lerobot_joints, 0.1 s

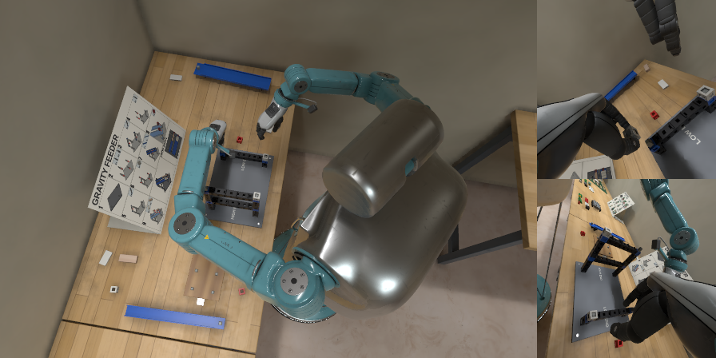R joints 39 42 -42 112 73 -73 -28, 410 -139 210, 0 0 -100, 25 97 0, 21, tips 15 22 125, 15 73 125, 6 43 74. L joints 71 13 -88 68 74 -43 -5, 534 -30 153, 0 0 -100, -49 87 0, 7, tips 16 -32 124, 15 -62 125, 7 -45 63. Torso joints 385. Base. Camera 90 343 1282, 19 -31 -93, -78 -63 5
{"right_j1.pos": 39.3, "right_j2.pos": 42.5, "right_j3.pos": -42.3, "right_j4.pos": 112.0, "right_j5.pos": 72.7, "right_j6.pos": -73.0, "right_j7.pos": -27.6, "right_grip.pos": 22, "right_thumb_x.pos": 15.4, "right_thumb_y.pos": 21.5, "right_thumb_z.pos": 124.5, "right_index_x.pos": 15.0, "right_index_y.pos": 72.7, "right_index_z.pos": 125.2, "right_middle_x.pos": 6.4, "right_middle_y.pos": 43.2, "right_middle_z.pos": 73.7, "left_j1.pos": 71.5, "left_j2.pos": 12.9, "left_j3.pos": -87.8, "left_j4.pos": 68.2, "left_j5.pos": 73.5, "left_j6.pos": -42.6, "left_j7.pos": -5.5, "left_grip.pos": 7, "left_thumb_x.pos": 15.7, "left_thumb_y.pos": -31.6, "left_thumb_z.pos": 124.0, "left_index_x.pos": 15.4, "left_index_y.pos": -62.2, "left_index_z.pos": 125.0, "left_middle_x.pos": 6.7, "left_middle_y.pos": -45.0, "left_middle_z.pos": 62.6, "t1.pos": 384.8, "forward.pos": 0.0, "left.pos": 0.0, "turn_left.pos": 0.0}

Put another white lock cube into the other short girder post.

{"right_j1.pos": 39.5, "right_j2.pos": 42.5, "right_j3.pos": -42.2, "right_j4.pos": 112.3, "right_j5.pos": 72.8, "right_j6.pos": -73.3, "right_j7.pos": -27.3, "right_grip.pos": 23, "right_thumb_x.pos": 15.5, "right_thumb_y.pos": 21.6, "right_thumb_z.pos": 124.6, "right_index_x.pos": 15.1, "right_index_y.pos": 73.2, "right_index_z.pos": 125.4, "right_middle_x.pos": 6.4, "right_middle_y.pos": 43.3, "right_middle_z.pos": 73.9, "left_j1.pos": 71.2, "left_j2.pos": 11.8, "left_j3.pos": -89.9, "left_j4.pos": 66.1, "left_j5.pos": 74.4, "left_j6.pos": -40.2, "left_j7.pos": -6.0, "left_grip.pos": 0, "left_thumb_x.pos": 15.8, "left_thumb_y.pos": -37.8, "left_thumb_z.pos": 121.9, "left_index_x.pos": 16.2, "left_index_y.pos": -55.7, "left_index_z.pos": 123.1, "left_middle_x.pos": 6.7, "left_middle_y.pos": -45.0, "left_middle_z.pos": 62.5, "t1.pos": 382.7, "forward.pos": 0.0, "left.pos": 0.0, "turn_left.pos": 0.0}
